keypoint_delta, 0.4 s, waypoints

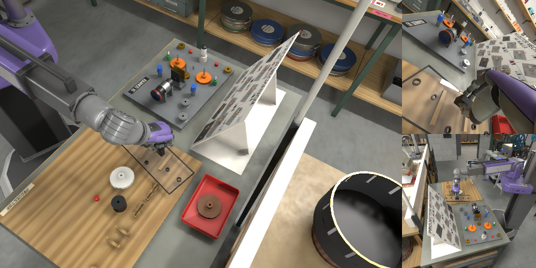R -81 780 475, 6 100 -6, 72 0 70, 15, tips 15 31 122, 24 62 122, 6 60 123, -8 31 78, -18 32 70. Base. Camera 842, 5 83 56, 100 -6 0

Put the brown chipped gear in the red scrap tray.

R501471499510500511489500490t501514495i499494499m499492497r500498493l502498493 B500500500
